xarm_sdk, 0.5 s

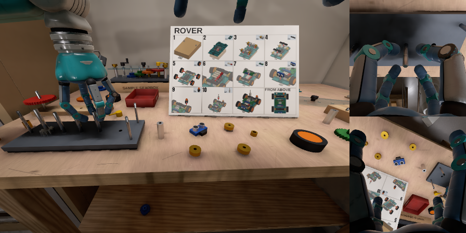R 354 17 247, 0 0 -100, 0 100 0, 126, tips 0 -73 123, 72 0 123, 0 72 123, -72 0 123. L 346 291 68, -4 -2 -100, 92 -39 -3, 34, tips 0 24 123, 23 0 123, 0 -24 123, -23 0 123. Base. Head 19 29. Camera 163 30 202, 83 29 -48, 33 -94 0
right.set_servo_cartesian([354.1, 17.5, 246.8, -180.0, -0.1, 180.0])
right.set_gripper_position(850)
right.move_thumb(0.0, -72.5, 123.2)
right.move_index(72.4, 0.0, 123.3)
right.move_middle(0.0, 72.4, 123.3)
right.move_ring(-72.4, 0.0, 123.3)
left.set_servo_cartesian([346.4, 290.6, 67.9, -178.3, 1.8, 66.9])
left.set_gripper_position(231)
left.move_thumb(0.0, 23.9, 123.1)
left.move_index(23.4, 0.0, 123.2)
left.move_middle(0.0, -23.7, 123.5)
left.move_ring(-23.3, 0.0, 122.9)
base.move(0.0, 0.0, 0.0)
head.move(19.5, 28.9)

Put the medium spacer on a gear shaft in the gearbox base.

right.set_servo_cartesian([354.1, 17.5, 246.8, -180.0, 0.0, 180.0])
left.set_servo_cartesian([348.9, 290.9, 86.8, -178.3, 1.8, 66.9])
left.set_gripper_position(235)
left.move_thumb(0.0, 24.1, 123.1)
left.move_index(23.3, 0.0, 123.5)
left.move_middle(0.0, -24.2, 123.4)
left.move_ring(-23.7, 0.0, 122.9)
